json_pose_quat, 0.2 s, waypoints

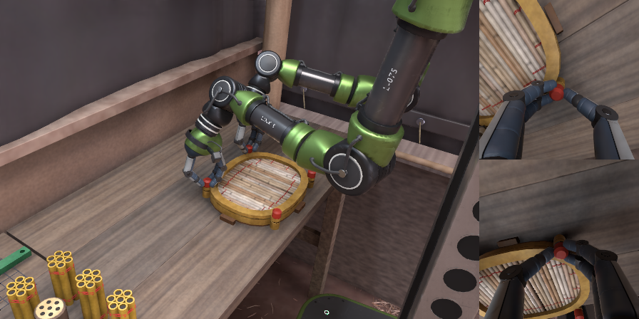R 469 -79 58, -2 -3 -100, -25 -97 3, 11, tips 0 -14 145, 12 15 146, -12 13 147. L 492 130 57, -4 -6 -100, 67 74 -7, 9, tips 0 13 144, 12 -12 146, -12 -15 145. Base. Camera 63 909 675, 34 -78 -53, -90 -43 5
{"right": {"position": [0.469, -0.079, 0.058], "rotation": [0.014, 0.992, -0.127, -0.007], "gripper": 0.011, "thumb": [0.000, -0.014, 0.145], "index": [0.012, 0.015, 0.146], "middle": [-0.012, 0.013, 0.147]}, "left": {"position": [0.492, 0.130, 0.057], "rotation": [0.010, -0.357, -0.933, 0.036], "gripper": 0.009, "thumb": [0.000, 0.013, 0.144], "index": [0.012, -0.012, 0.146], "middle": [-0.012, -0.015, 0.145]}, "base": [0.000, 0.000, 0.000]}

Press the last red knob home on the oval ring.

{"right": {"position": [0.469, -0.078, 0.053], "rotation": [0.020, 0.992, -0.126, -0.002], "gripper": 0.000, "thumb": [0.000, -0.006, 0.142], "index": [0.012, 0.007, 0.144], "middle": [-0.012, 0.006, 0.144]}, "left": {"position": [0.493, 0.130, 0.051], "rotation": [0.009, -0.357, -0.933, 0.032], "gripper": 0.000, "thumb": [0.000, 0.006, 0.141], "index": [0.012, -0.007, 0.144], "middle": [-0.012, -0.003, 0.140]}, "base": [0.000, 0.001, 0.000]}
